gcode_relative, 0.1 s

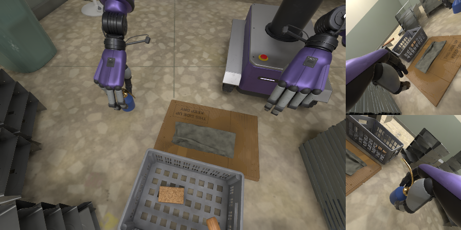R 638 -757 163, 5 0 -100, 100 8 5, 67, tips 27 32 217, 41 125 219, 11 127 219, -18 75 98, -39 74 89. L 540 -60 236, 17 4 -99, -92 37 -14, 32, tips 26 -53 218, 41 -111 220, 11 -112 219, -17 -70 115, -37 -68 104. Camera 1058 -383 803, -51 -15 -85, -27 96 0

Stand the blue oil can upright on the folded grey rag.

T1 G91 G1 X1.4 Y20.4 Z0.2 A0.0 B0.0 C0.0 S52.8
T2 G91 G1 X0.0 Y0.0 Z0.0 A0.0 B0.0 C0.0 S32.6
